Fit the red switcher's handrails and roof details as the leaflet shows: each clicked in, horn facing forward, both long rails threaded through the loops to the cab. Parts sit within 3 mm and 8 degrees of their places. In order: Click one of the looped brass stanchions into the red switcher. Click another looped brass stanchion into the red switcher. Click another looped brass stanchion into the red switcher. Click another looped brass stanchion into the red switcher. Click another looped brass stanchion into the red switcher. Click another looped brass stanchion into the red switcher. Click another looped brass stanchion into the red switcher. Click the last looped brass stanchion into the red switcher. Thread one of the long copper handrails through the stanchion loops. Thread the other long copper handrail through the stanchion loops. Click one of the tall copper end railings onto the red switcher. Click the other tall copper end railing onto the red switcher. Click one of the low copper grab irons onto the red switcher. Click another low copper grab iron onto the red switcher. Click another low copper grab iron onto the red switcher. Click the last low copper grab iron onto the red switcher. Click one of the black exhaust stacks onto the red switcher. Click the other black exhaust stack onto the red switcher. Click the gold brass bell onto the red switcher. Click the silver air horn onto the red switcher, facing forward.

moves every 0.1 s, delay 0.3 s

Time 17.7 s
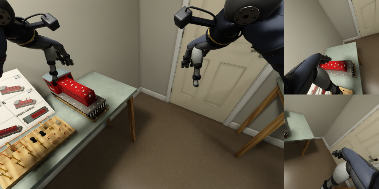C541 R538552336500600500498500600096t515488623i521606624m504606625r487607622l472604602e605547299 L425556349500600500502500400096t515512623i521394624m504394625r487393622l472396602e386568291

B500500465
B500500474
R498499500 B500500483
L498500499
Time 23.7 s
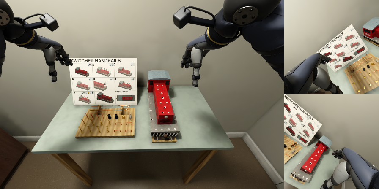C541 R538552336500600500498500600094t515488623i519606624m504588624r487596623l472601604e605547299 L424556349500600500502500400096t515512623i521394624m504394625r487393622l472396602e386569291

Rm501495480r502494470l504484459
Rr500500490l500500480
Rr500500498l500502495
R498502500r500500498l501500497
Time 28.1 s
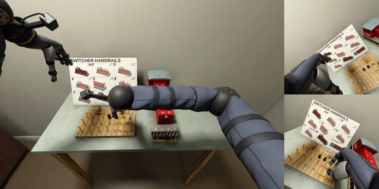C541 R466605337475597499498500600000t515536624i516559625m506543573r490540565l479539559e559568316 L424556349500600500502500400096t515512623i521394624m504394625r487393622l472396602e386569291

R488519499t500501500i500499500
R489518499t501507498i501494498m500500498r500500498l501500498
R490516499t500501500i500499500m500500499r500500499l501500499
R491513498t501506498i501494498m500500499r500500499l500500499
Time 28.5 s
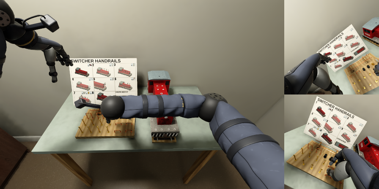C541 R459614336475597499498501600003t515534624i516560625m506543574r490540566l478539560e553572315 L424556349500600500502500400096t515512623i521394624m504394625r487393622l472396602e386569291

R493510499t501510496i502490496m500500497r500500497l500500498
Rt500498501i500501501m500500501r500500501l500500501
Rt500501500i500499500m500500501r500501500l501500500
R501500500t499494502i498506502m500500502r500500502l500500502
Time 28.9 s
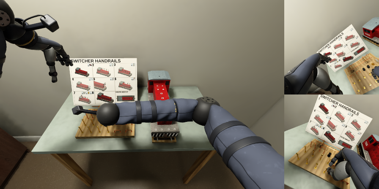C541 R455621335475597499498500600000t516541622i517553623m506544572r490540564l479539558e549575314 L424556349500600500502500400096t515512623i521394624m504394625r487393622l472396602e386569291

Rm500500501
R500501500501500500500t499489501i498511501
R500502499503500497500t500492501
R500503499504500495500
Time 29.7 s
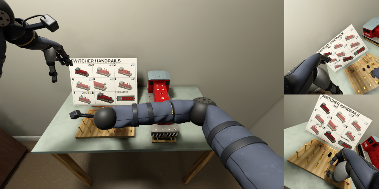C541 R455622335481598505498494600011t515528625i515565625m506544574r490540566l478539560e546574314 L424556349500600500502500400096t515512623i521394624m504394625r487393622l472396602e386569291

R500505499
R500506500
R500508500
R500508500
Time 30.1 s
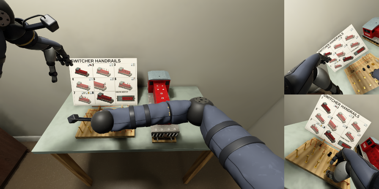C541 R455624335482598506498493600011t515528625i515565625m506544574r490540566l478539560e545575314 L424556349500600500502500400096t515512623i521394624m504394625r487393622l472396602e386569291

R500507500
R500506500
R500505500
R500504500
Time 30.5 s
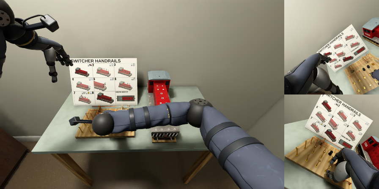C541 R455628335483598506498494600011t515528625i515565625m506544574r490540566l478539560e545576313 L424556349500600500502500400096t515512623i521394624m504394625r487393622l472396602e386569291

hold
hold
hold
Rt500506500i501496501
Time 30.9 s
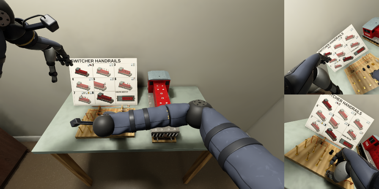C541 R455629335482598506498494600011t515528625i515565625m506544574r490540566l478539560e545577313 L424556349500600500502500400096t515512623i521394624m504394625r487393622l472396602e386569291

hold
Rt500506500i501495500
Rt500505500i501493500
Rt500505500i500494500
Rt500505500i500494500
Rt500505500i501493499
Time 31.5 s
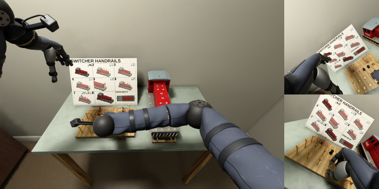C541 R455629335482598506498494600001t515535625i516559626m506543574r490540566l478539560e545577313 L424556349500600500502500400096t515512623i521394624m504394625r487393622l472396602e386569291

Rt500503499i501495499
Rt500508497i501491497m500500499r500500499l501500499
Rt501514494i502486494m500500497r500500497l501500497
Rt502518493i503484493
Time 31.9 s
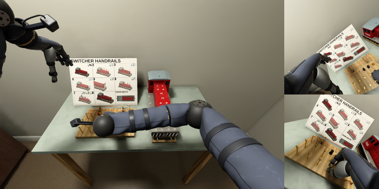C541 R455629335482598506498493600000t515539625i517554626m506543574r490540566l478539560e545577313 L424556349500600500502500400096t515512623i521394624m504394625r487393622l472396602e386569291

Rt502515494i502486494m500500497r500500497l501500497
Rt501507498i501493498m500500497r500500497l501500497
Rt501504499i500496499m500500497r500500497
Rm500500497r500500497l500500498
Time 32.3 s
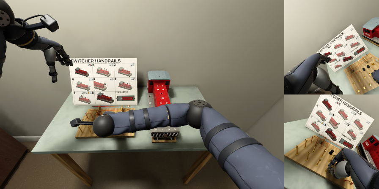C541 R455629335482598506498494600000t515543623i518549624m506544571r490540563l479539557e545577313 L424556349500600500502500400096t515512623i521394624m504394625r487393622l472396602e386569291

Ri501495498m500500497r500501497l500500498
Rt501506498m500500497l500501498
Rm500500497
Rm500501498r499501499l500501499
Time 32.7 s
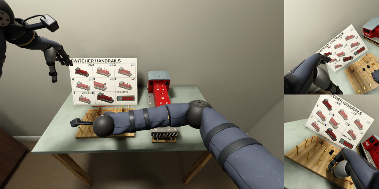C541 R455629335482598506498494600000t514542624i517550625m506544567r491540559l479539554e545577313 L424556349500600500502500400096t515512623i521394624m504394625r487393622l472396602e386569291

Rt501503499i500497499
Rt500501500i500499500m500500501r500500501l500499500
Rt500499500i500501500r501499501
Rt500497500i500502500
Rt500496500i500504500
Ri499505500m500499502r500500501l500500501
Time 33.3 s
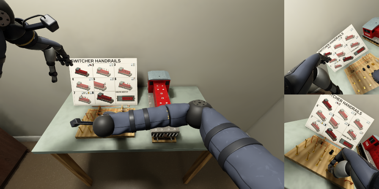C541 R455629335482598506498493600000t514542624i517551625m506544565r490541558l479539552e545577313 L424556349500600500502500400096t515512623i521394624m504394625r487393622l472396602e386569291

Rm500500502
Rt500498500i499503500m500500502r500500502l500500502
Rt501495500i499506500m500500502r499500503
Rt501495500m500500502r499500504l500501504
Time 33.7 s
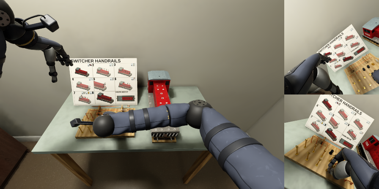C541 R455629335483598506498493600000t514538624i516555625m506543567r491540559l478539553e545577313 L424556349500600500502500400096t515512623i521394624m504394625r487393622l472396602e386569291

Ri499505501m500500502r499500504l500500503
Rt500498501m500500502r500501503l500500503
Rt500495500i499504500m500500502r500500502
Rt500496500m500500502r500500502l500500502
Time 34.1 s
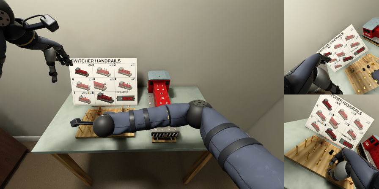C541 R455629335482598506498494600004t515533624i516560625m506544569r490540563l478540556e545577313 L424556349500600500502500400096t515512623i521394624m504394625r487393622l472396602e386569291

Ri500503500m500500502
Rm500500502l501500501
Rm500500502
hold
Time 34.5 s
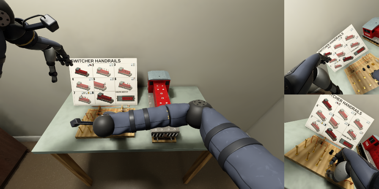C541 R455629335482598506498494600010t515529624i515564625m507544572r490540566l478539559e545577313 L424556349500600500502500400096t515512623i521394624m504394625r487393622l472396602e386569291

hold
hold
hold
R501496500
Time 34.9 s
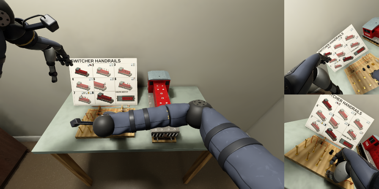C541 R455629335482598506498494600011t515529624i515565626m507544574r490540566l479539560e545577313 L424556349500600500502500400096t515512623i521394624m504394625r487393622l472396602e386569291

R501493500
R501493501
R501494501
hold
hold
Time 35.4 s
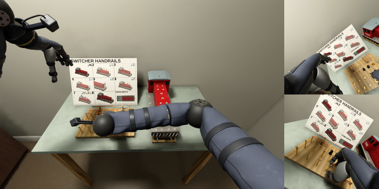C541 R455627335482598506498493600011t515529624i515565626m507544574r490540566l479539560e545576314 L424556349500600500502500400096t515512623i521394624m504394625r487393622l472396602e386569291

Rt500503501i500495500
Rt500504500i500494500
Rt500505500i500494500
Rt500505500i501494500
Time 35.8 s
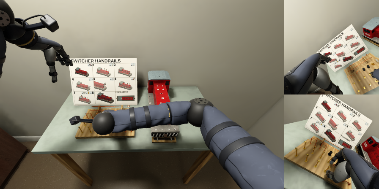C541 R456626336482598506498493600011t515529624i515565626m507544574r490540566l479539560e546575314 L424556349500600500502500400096t515512623i521394624m504394625r487393622l472396602e386569291

Rt500504500i501494500
Rt500504500i501494500
Rt500505500i501494499
Rt500505500
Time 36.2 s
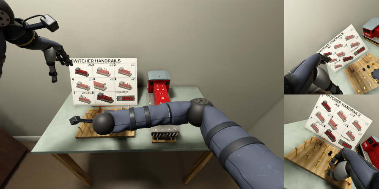C541 R456626336482598506498493600001t515534625i516557626m507544574r490540566l479539560e546575314 L424556349500600500502500400096t515512623i521394624m504394625r487393622l472396602e386569291

Rt500502500i500498500
Rt501510496i502489496m500500499r500500499l500500499
Rt502520491i504478490m500500497r500500497l500500497
Rt503527487i505472485
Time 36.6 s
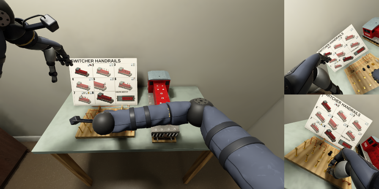C541 R456626336482598506498493600000t515538625i517553626m507544574r490540566l479539560e546575314 L424556349500600500502500400096t515512623i521394624m504394625r487393622l472396602e386569291

Rm500500497r500500497l501500497
Rt504524488m500500497r500500497
Rm500500497l500500498
R501500500501501500500m500500497r500500497l500500498
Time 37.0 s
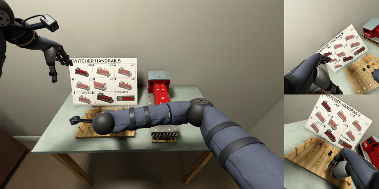C541 R456626336482598506498493600000t514541623i517549625m507544571r490540563l479539557e546575314 L424556349500600500502500400096t515512623i521394624m504394625r487393622l472396602e386569291

R501500500501503500500
R500500500500506500500t505524489m500500497r500501497l500501498
R500499500500508500500
R500499499500510500500i505475487m500500497r500501498l500501498e490505498
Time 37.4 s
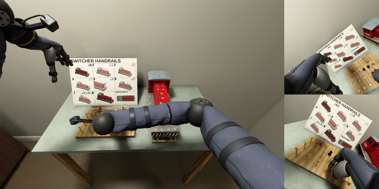C541 R456626336482598507500493600000t514541623i517549625m507544567r490540560l479539554e545576314 L424556349500600500502500400096t515512623i521394624m504394625r487393622l472396602e386569291

R500498499500511500500e489505497
R500498500500511500500e488503497
R500498500500511500500t507525488m500501499r500501499l500501499e488502497
R500497499500510500500
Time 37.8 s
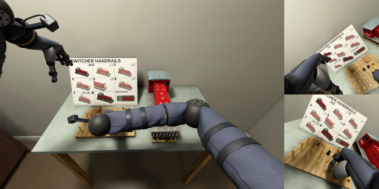C541 R456625335483598509512493599000t514541623i517549625m507544564r490541558l479541552e541577313 L424556349500600500502500400096t515512623i521394624m504394625r487393622l472396602e386568291

R500497500500509500500
R500498499500507500500i505477487r499501499
hold
R500500500500501500500
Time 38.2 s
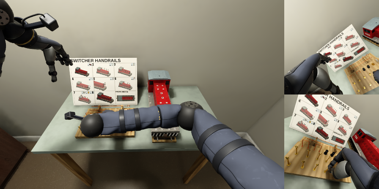C541 R456625336485598511527493596000t512541623i517548625m507545563r490542557l478542551e536577311 L424556349500600500502500400096t515512623i521394624m504394625r487393622l472396602e386568291

hold
hold
R501499499500497500500t507519492i503483492
R501499500500494500500t503507498i501494498
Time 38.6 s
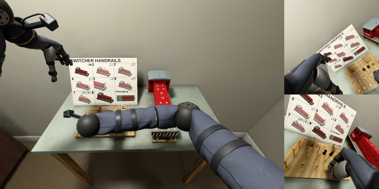C541 R456625336486598512532493594000t512541623i517548624m507545563r490543556l478542551e535578311 L424556349500600500502500400096t515512623i521394624m504394625r487393622l472396602e386568291

R501500501500492500500t500499500i500501500
R501500501500491500500t500498500i500501499
R500500500500491500500t500497500i500502499
R500500500500491500500t500497500i499502500
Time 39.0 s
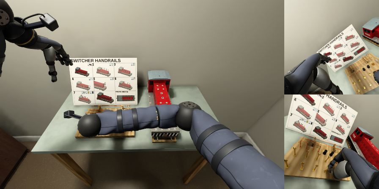C541 R456624336485598511525493597000t512540624i517550625m507545563r490543556l478542551e537577312 L424556349500600500502500400096t515512623i521394624m504394625r487393622l472396602e386569291

R500500500500492500500i499502500
R500499500500493500500
R500499500500496500500t501501500i499504500m500500502r500498502l500499501
R501500500t502501501i499505501m500500504r500499504l500499503
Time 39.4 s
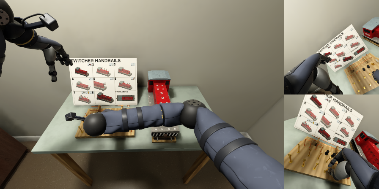C541 R456625336484598509514493599000t512536624i517552625m507545563r490543556l478542551e541576313 L424556349500600500502500400096t515512623i521394624m504394625r487393622l472396602e386569291

Rt502500501m500499504l500499503
Rt502499501i499503501m500499507r500499506l501498505
Ri500502500m500500504l500500503
R500502499m499501504r500499505l500500503
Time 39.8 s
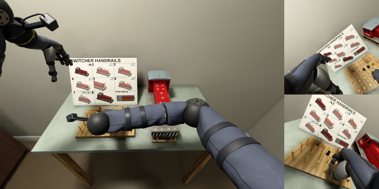C541 R456624336484598508509493599000t513536624i516556625m507545566r490541559l478541553e542575313 L424556349500600500502500400096t515512623i521394624m504394625r487393622l472396602e386569291

R500503499m499500502r500500502l500500502
Rm500500502r500500502
Rl501500501
R500500500t501506500i500497501m500499502l501499502
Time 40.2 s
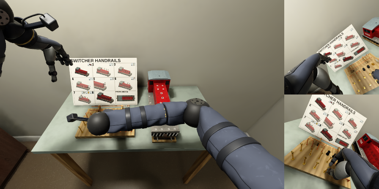C541 R456625336484598508509493599001t514535625i516558625m506544571r490540565l478540557e542576313 L424556349500600500502500400096t515512623i521394624m504394625r487393622l472396602e386569291

hold
Rt500507500i500495500
Rt500504499
Rt500507497i501492497m500500498r500501498l500501498
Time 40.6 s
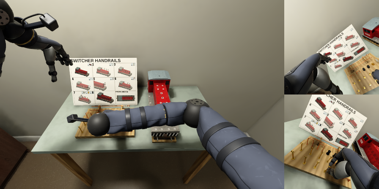C541 R456625336484598508509493599000t515539625i516557626m506543574r490540566l479539560e542576313 L424556349500600500502500400096t515512623i521394624m504394625r487393622l472396602e386569291

Rt501507497m500500497r500500497l500500497
Rm500500497
Rt501505499i501496499m500500497r500500497l500500498
Rm500500497l500501498
